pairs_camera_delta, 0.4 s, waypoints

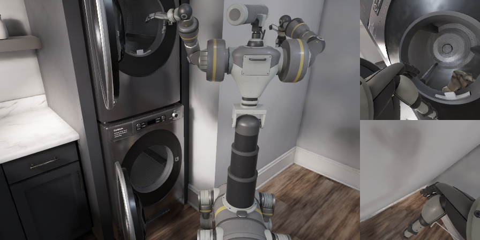R 652 -465 1729, -20 96 19, 39 -10 91, 81, tips 13 -10 103, 18 89 104, 3 90 105, -11 90 102, -24 88 86. L -133 -506 1382, -49 55 67, 79 61 8, 81, tips 13 11 103, 18 -89 104, 3 -90 105, -10 -90 102, -23 -87 86. Camera 1616, -1 -92 -40

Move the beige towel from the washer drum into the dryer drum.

done
